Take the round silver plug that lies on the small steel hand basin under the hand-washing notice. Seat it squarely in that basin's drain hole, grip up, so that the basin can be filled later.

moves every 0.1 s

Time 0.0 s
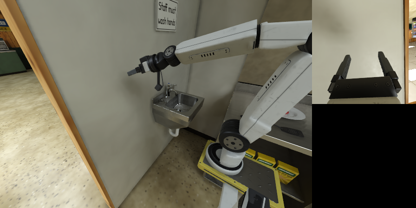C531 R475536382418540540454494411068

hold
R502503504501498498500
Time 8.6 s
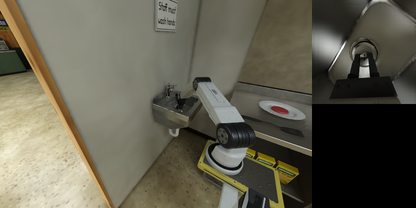C531 R557658490496589545600499509020

R500510501
R500508500
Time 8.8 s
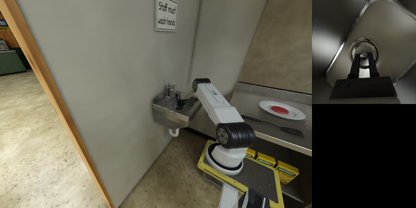C531 R557660490496589545600500509020

R500506500
hold
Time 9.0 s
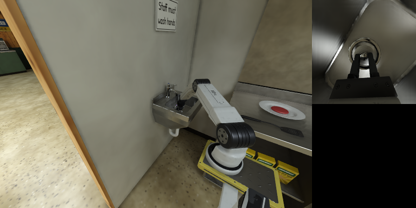C531 R557661490496589546600500509020

R500503500
hold
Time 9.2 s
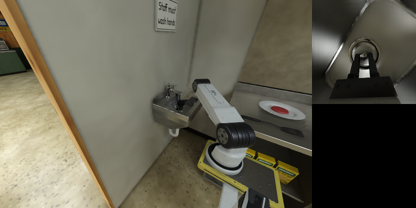C531 R557661490496589546600500509020

hold
R500502500
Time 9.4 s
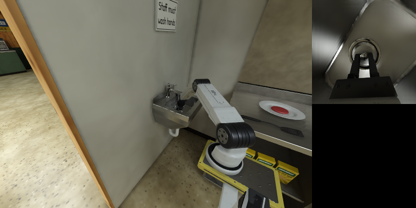C531 R557661490496589546600500509020

R500501500500500500522
hold
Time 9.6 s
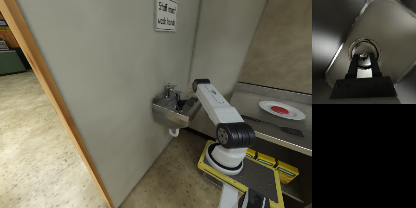C531 R557661490496589546600500509038

hold
hold
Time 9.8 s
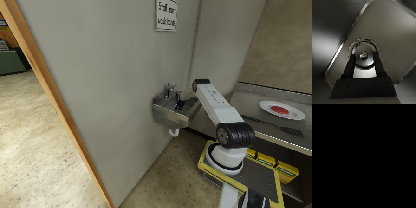C531 R557661490496589546600500509042

R500499500
R500493500
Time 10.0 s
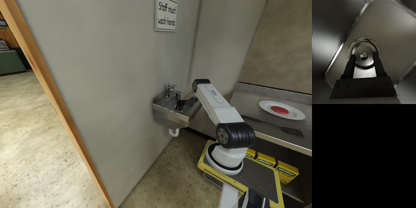C531 R557661490496589546600500509042

R500486500
R501476499
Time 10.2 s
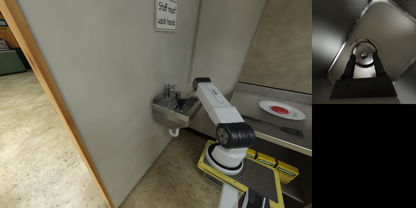C531 R557657490496589546600500509042

R502468497
R505459494
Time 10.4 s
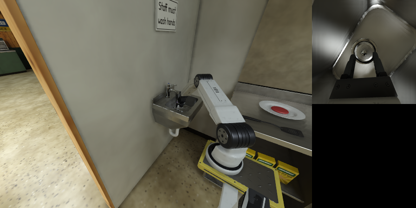C531 R557649489496589546600500509042

R507453490
R508451486
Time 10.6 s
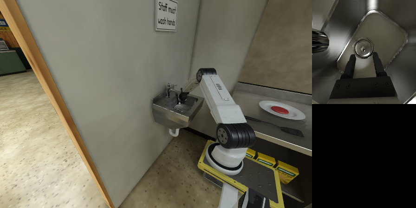C531 R559639487496589546600500509042

R508453482
R507459481
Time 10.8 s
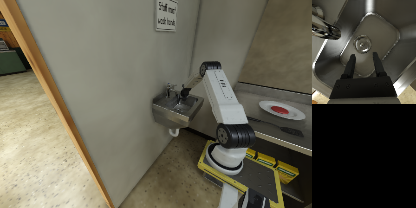C531 R560629483496589546600500509042

R505466482
R502475486
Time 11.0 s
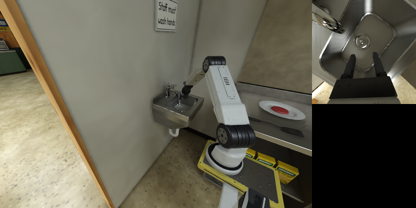C531 R561623479496589546600500509042

R501482490
R501491494
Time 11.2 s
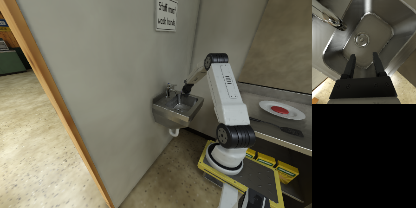C531 R561619477496589546600500509042

hold
R500500500
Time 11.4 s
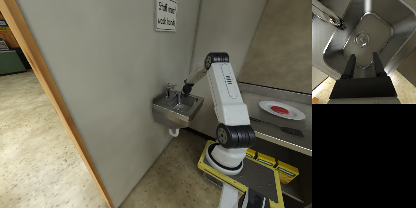C531 R562619477496589546600500509042

hold
hold
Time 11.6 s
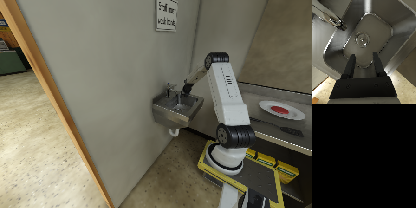C531 R562619477496589546600500509042

hold
hold
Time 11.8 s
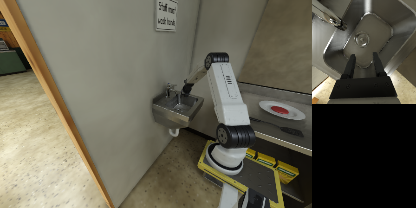C531 R562619477496589546600500509042

hold
hold
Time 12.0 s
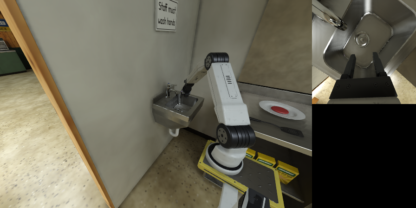C531 R562619477496589546600500509042

hold
hold
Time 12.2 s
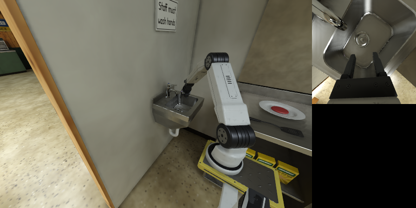C531 R562619477496589546600500509042

hold
hold
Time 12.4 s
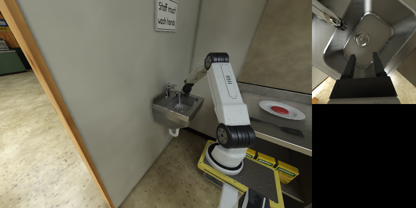C531 R562619477496589546600500509042

hold
hold
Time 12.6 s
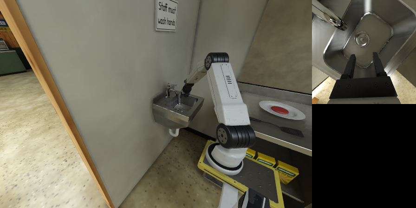C531 R562619477496589546600500509042

done
